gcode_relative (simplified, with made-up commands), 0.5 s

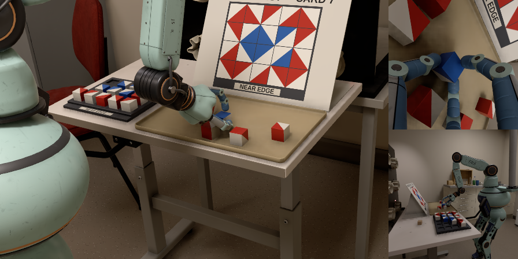R 443 -154 757, 78 -11 -61, 19 -90 40, 33, tips 0 -28 147, 18 10 147, -22 13 147. Base. Camera -538 -780 1312, 72 52 -45, 55 -83 -9

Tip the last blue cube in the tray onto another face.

G91 G1 X0.0 Y0.0 Z0.0 A0.0 B0.0 C0.0 S25.8
M100 (index) -7.2 -4.2 -0.4
